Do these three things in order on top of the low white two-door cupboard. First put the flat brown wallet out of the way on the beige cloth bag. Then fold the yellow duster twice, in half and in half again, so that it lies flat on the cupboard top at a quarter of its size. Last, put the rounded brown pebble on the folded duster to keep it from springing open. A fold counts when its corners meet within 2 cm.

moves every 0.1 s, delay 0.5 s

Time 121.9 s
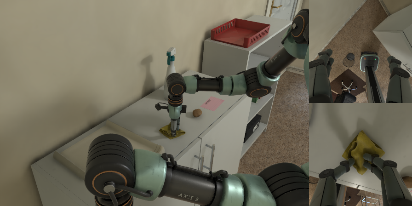C532 R519692496501600510515490598020t500477645i512514646m488514646e599634494 L480636322500600500491500600126t500575645i512426647m488426647e555604329

Rt500489501
hold
hold
hold
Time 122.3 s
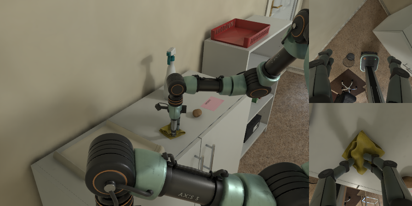C532 R520692497501600510515490598022t500475645i512514646m488514646e599634494 L480636322500600500491500600126t500575645i512426647m488426647e555604329

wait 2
R501496500
R502491500
R501485500
R501481499500499500500t500499500
R500483497500494500500
R499487495499489500500
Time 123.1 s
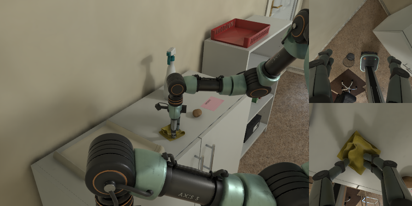C532 R519692497501600509515490598032t500465645i512514646m488514646e599634494 L480636322500600500491500600126t500575645i512426647m488426647e555604329

R499492494498485499500
R498496495498482499500
R498498494499481499500
R498499493499481499500
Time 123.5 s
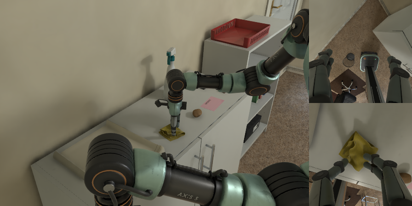C532 R519686497501600510514490599035t500462646i512514646m488514646e598633497 L480636322500600500491500600126t500575645i512426647m488426647e555604329

R498498493498481500500
R498498494498481500500
R498498494499481499500
R498499493499481499500
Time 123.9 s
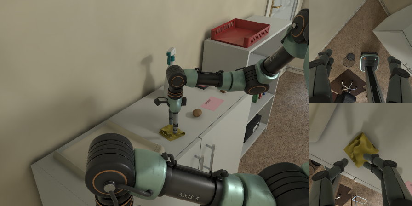C532 R518683495501600508494492600036t500461646i512514646m488514646e598632497 L480636322500600500491500600126t500575645i512426647m488426647e555604329

R498499493498481500500
R498499493498481500500
R498498494499481499500
R498498494499481499500
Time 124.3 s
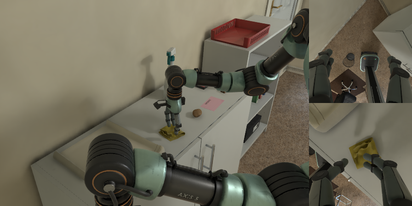C532 R517683492499600506466494594036t500461646i512514646m488514646e597633495 L480636322500600500491500600126t500575645i512426647m488426647e555604329

R497498494498481499500
R498499493498482499500
R498499494499484500500
R499498495499487500500
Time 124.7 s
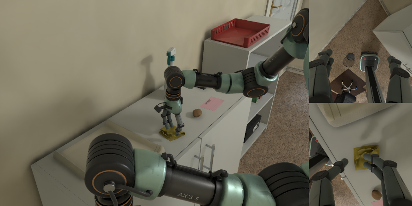C532 R516683489499600503442497581036t500461646i512514646m488514646e596634493 L480636322500600500491500600126t500575645i512426647m488426647e555604329

R500498497499492500500
hold
hold
Rm500501500
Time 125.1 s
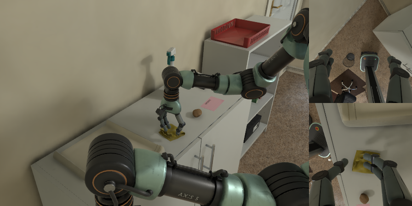C532 R514683486500600501420500559036t500461646i512514646m488514646e593634491 L480636322500600500491500600126t500575645i512426647m488426647e555604329

Rt500494502i500509503m500509503
Rt500484503i500528506m500528506
Rt500475502i500540503m500543503
Rt500474499i500548497m500543498
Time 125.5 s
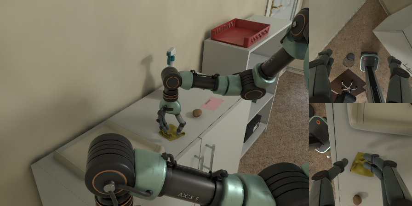C532 R514683486500600500414500551036t500461646i512514646m488514646e593634491 L480636322500600500491500600126t500575645i512426647m488426647e555604329

Rt500480497i500535494m500533494
Ri500520495m500520495
Rt500494498
hold
hold
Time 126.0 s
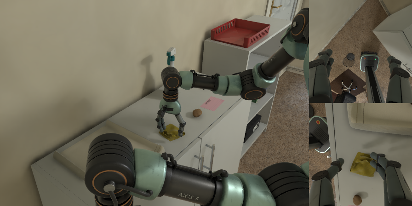C532 R514683486500600500414500551076t500446649i512539652m488540652e593634491 L480636322500600500491500600126t500575645i512426647m488426647e555604329

R502499501500505500500t500507500i500494500m500494500
R503499502500510500500t500513500i500488500m500488500
R504499502500514500500t500512500i500488500m500488500
R504499502500517500500t500509500i500489500m500489500
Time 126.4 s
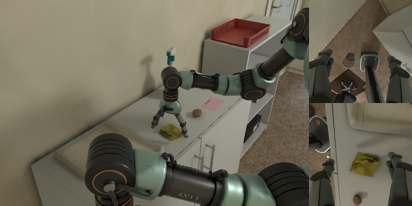C532 R514683486500600500414500551126t500426646i512573647m488573647e593634491 L480636322500600500491500600126t500575645i512426647m488426647e555604329

R504499503500518500500t500506500i500489500m500489500
R504500503500519500500t500505500i500489500m500489500
R505500503501519500500t500505500i500489500m500489500
R505499503501518500500t500507500i500489500m500489500
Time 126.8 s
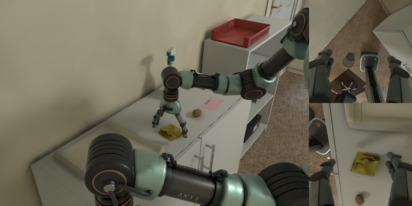C532 R514683486500600500418500557117t500432646i512567647m488567647e593634491 L480636322500600500491500600126t500575645i512426647m488426647e555604329

R504499502500518500500t500508500i500489500m500489500
R503499502500518500500t500509500i500488500m500489500
R504500503500518500500t500509500i500488500m500488500
R504500503500518501500t500509500i500488500m500488500
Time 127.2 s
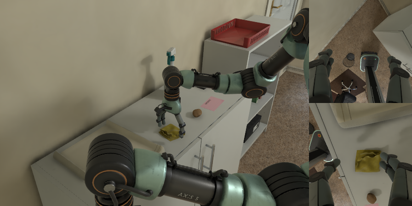C532 R515683487500600500436500577093t500442646i512553647m488553647e594634493 L480636322500600500491500600126t500575645i512426647m488426647e555604329

R504501502501518501500t500508500i500488500m500488500
R505501503501518500500t500511500i500488500m500488500
R505502503501518500500t500512500i500494500m500494500
R504502503502518500500t500512500i500495500m500495500
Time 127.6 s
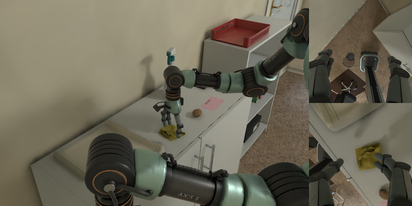C532 R516683489500600500459500591071t500451646i512539647m488540647e595633494 L480636322500600500491500600126t500575645i512426647m488426647e555604329

R504502503502518500500t500512500
R504502502502518500500t500505498i500494498m500494498
R504503503502518500500t500503500i500499500m500499500
R504503503501518499500t500503500
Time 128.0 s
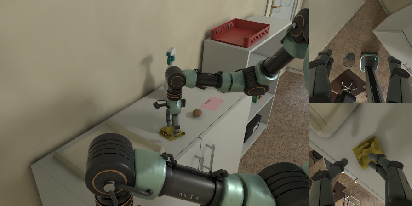C532 R518684490500600501485499599045t500462646i512525647m488525647e597633496 L480636322500600500491500600126t500575645i512426647m488426647e555604329

R504502503501518500500
R504502502502518500500i500501500
R504502502502515500500
R503501501501512500500
